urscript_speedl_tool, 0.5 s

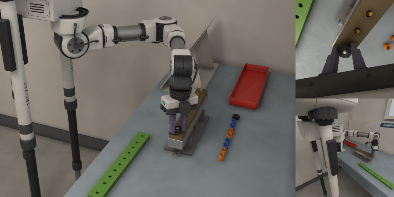R 116 679 1060, 0 100 0, 91 0 41, 27. Base. Camera 797, 1 47 88, 100 -3 0

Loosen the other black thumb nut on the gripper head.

speedl(in_tool([-0.001, 0.001, 0.000, 0.01, 0.00, -2.01]), a=5)
rq_move(254)
set_base([0.000, 0.000, 0.000])
